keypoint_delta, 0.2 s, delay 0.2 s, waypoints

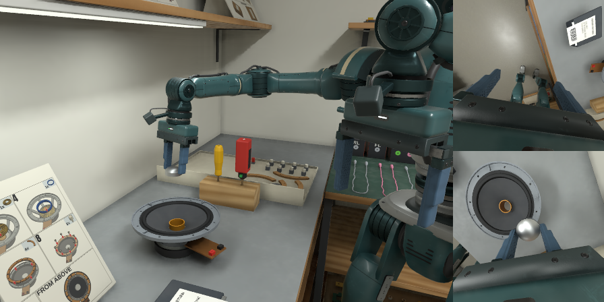R -135 333 897, -9 99 -11, -77 0 63, 46. L 201 188 412, 0 100 0, -55 0 83, 110. Base. Camera 524, 1 30 95, 100 -2 0

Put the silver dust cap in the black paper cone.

R518540424496499503505500495 L500500500 B500500500
